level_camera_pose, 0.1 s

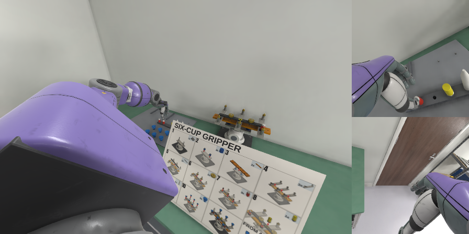R 461 41 -347, 0 100 0, 96 0 29, 96, tips 15 -12 123, 21 106 124, 4 106 125, -13 107 122. L -81 428 712, 1 100 3, -35 3 -94, 29, tips 15 -25 124, 24 -69 125, 6 -69 125, -10 -40 66. Base. Head 63 32. Camera 517, 0 52 85, 100 0 0
R615510163500600500596500529096t500500500i500500500m500500500r500500500 L480607428501600503465503406029t500500500i500500500m500500500r500500500 B500500500 E500500

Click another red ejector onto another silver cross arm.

L477608429501600503467503406029i501500500 E499500
